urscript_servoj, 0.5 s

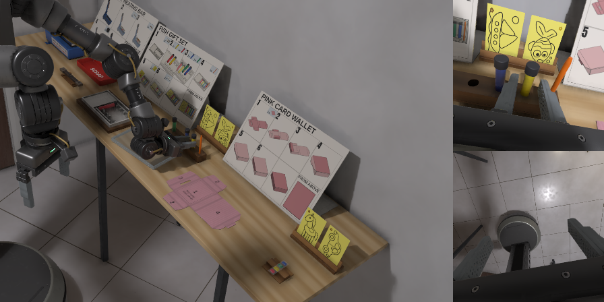R joints 116 27 -111 85 -84 24 145, 578 -257 431, 0 0 -100, 0 -100 0, 110. L joints 53 30 -105 57 -40 -85 -5, 575 516 64, 45 86 -26, 89 -46 0, 30. Torso joints 892. Base. Camera 1199 -946 1226, -25 76 -60, 91 39 11
servoj([2.0277, 0.4737, -1.9365, 1.4893, -1.4613, 0.4143, 2.5341]) # right
rq_move(0) # right
servoj([0.9163, 0.5279, -1.8247, 0.9953, -0.6900, -1.4817, -0.0913]) # left
rq_move(185) # left
set_torso([0.892])
set_base([0.000, 0.000, 0.0000])

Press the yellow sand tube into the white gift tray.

servoj([0.9282, 0.5187, -1.8659, 0.9507, -0.6597, -1.4305, -0.0995]) # left
set_base([0.000, 0.000, 0.0001])
